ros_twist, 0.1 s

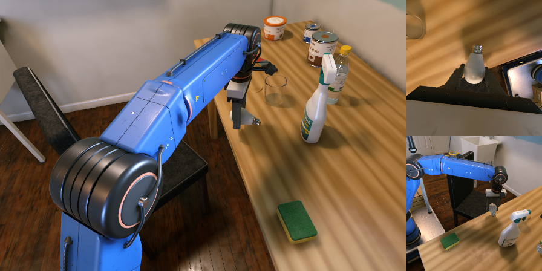R 771 533 61, 0 0 -100, -50 -86 0, 57. Camera 581 -77 648, 7 69 -72, 98 -19 -9

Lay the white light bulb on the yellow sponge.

twist: {linear: {x: 0.017, y: -0.097, z: 0.027}, angular: {x: 0.01, y: 0.01, z: -0.31}}
gripper: {position: 0.055}
